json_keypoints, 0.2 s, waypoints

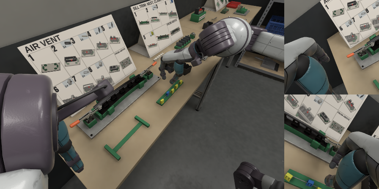R 655 60 78, 7 1 -100, 99 11 7, 9, tips 21 38 153, 23 79 155, 9 55 92. L 587 529 183, 1 0 -100, -99 -17 -1, 81, tips 21 12 152, 21 -125 154, 9 -54 93. Camera 352 483 493, 52 -46 -72, -66 -75 0
{"right": {"points": [646.6, 58.7, 197.6, 640.3, 58.8, 76.9, 668.9, 61.8, 78.8], "thumb": [21.1, 37.5, 152.8], "index": [23.3, 78.9, 154.7], "middle": [8.6, 54.6, 92.0]}, "left": {"points": [585.4, 529.3, 302.6, 536.9, 520.5, 182.1, 636.7, 537.7, 183.2], "thumb": [21.1, 12.2, 152.3], "index": [21.4, -125.0, 154.2], "middle": [8.5, -54.0, 92.8]}}

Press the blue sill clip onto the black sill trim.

{"right": {"points": [622.7, 70.6, 180.8, 617.5, 70.4, 60.0, 646.4, 73.3, 62.3], "thumb": [21.2, 37.0, 152.9], "index": [22.9, 79.4, 154.7], "middle": [8.6, 54.6, 92.7]}, "left": {"points": [578.7, 531.7, 304.8, 527.9, 523.0, 184.8, 629.6, 540.4, 184.9], "thumb": [21.2, 13.4, 152.2], "index": [21.4, -128.9, 152.8], "middle": [8.5, -54.0, 92.5]}}
